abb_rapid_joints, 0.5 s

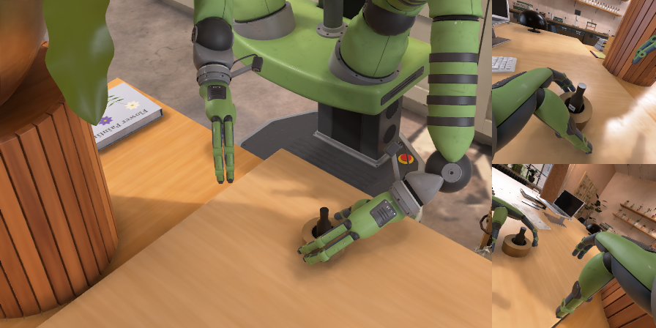R joints -52 51 -18 91 -27 -8 23, 639 279 112, 28 28 -92, 65 65 39, 110, tips 15 -22 143, 23 103 144, 6 103 144. L joints 31 29 -17 103 79 54 -85, 592 476 23, 20 -69 -70, -98 -17 -11, 110, tips 15 22 143, 23 -104 144, 6 -104 144. Torso joints 280. Camera 1281 1023 946, -52 -56 -65, -69 72 -6
T_ROB_R: MoveAbsJ [-52.4,50.9,-18.0,91.0,-27.3,-8.5,23.0], vmax, fine, tool0;
T_ROB_R: g_MoveTo 110.2;
T_ROB_R: Set_thumb [14.8,-22.0,143.0];
T_ROB_R: Set_index [23.3,103.2,144.1];
T_ROB_R: Set_middle [6.1,103.1,143.9];
T_ROB_L: MoveAbsJ [30.9,29.2,-17.0,103.0,79.1,53.7,-84.9], vmax, fine, tool0;
T_ROB_L: g_MoveTo 110.4;
T_ROB_L: Set_thumb [15.0,21.5,143.2];
T_ROB_L: Set_index [23.2,-104.0,144.0];
T_ROB_L: Set_middle [5.9,-103.7,144.0];
Set_torso [279.7];

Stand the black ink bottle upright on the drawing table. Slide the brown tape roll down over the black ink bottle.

T_ROB_R: Set_thumb [14.8,-21.4,143.4];
T_ROB_R: Set_index [23.3,103.4,144.1];
T_ROB_R: Set_middle [6.0,103.3,143.9];
T_ROB_L: MoveAbsJ [30.6,27.2,-17.9,101.6,76.1,54.9,-80.9], vmax, fine, tool0;
T_ROB_L: g_MoveTo 110.6;
T_ROB_L: Set_thumb [15.0,22.0,142.7];
T_ROB_L: Set_index [23.2,-103.1,144.0];
T_ROB_L: Set_middle [5.9,-103.8,143.9];
